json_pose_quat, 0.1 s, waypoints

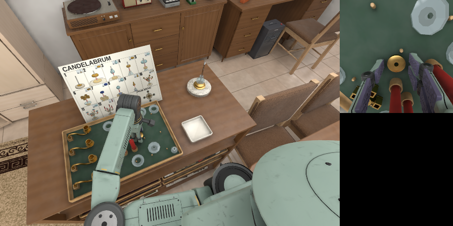R 596 218 29, 0 0 -100, -89 46 0, 48. Base. Camera 211 206 763, 52 -19 -83, -32 -95 2
{"arm": {"position": [0.596, 0.218, 0.029], "rotation": [0.000, 0.518, -0.855, 0.000], "gripper": 0.048}, "base": [0.000, 0.000, 0.000]}

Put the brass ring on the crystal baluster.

{"arm": {"position": [0.596, 0.218, 0.026], "rotation": [0.000, 0.519, -0.855, 0.001]}, "base": [-0.001, 0.000, 0.000]}
